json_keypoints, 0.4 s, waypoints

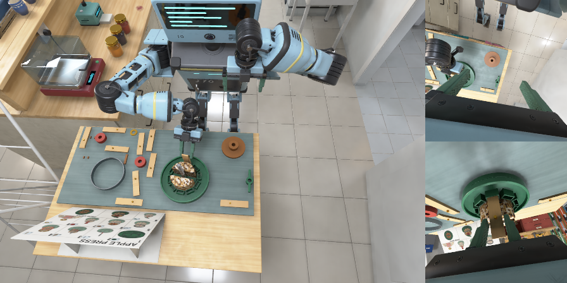R 491 -96 119, 67 -10 -74, 14 99 -1, 34. L 344 123 396, 0 0 -100, 0 100 0, 110. Base. Camera 893 87 1051, -45 -7 -89, -8 100 -4
{"right": {"points": [411.2, -84.5, 208.0, 487.7, -122.6, 119.5, 494.9, -69.4, 119.2]}, "left": {"points": [344.3, 123.3, 515.8, 344.4, 188.0, 395.7, 344.3, 58.0, 395.9]}, "base": [0.0, 0.0, 0.000]}

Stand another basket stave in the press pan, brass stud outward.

{"right": {"points": [387.3, -93.3, 246.9, 456.2, -129.6, 151.8, 463.0, -76.4, 151.5]}, "left": {"points": [344.2, 123.3, 515.8, 344.3, 188.0, 395.7, 344.3, 58.0, 396.0]}, "base": [-0.2, 0.1, 0.000]}
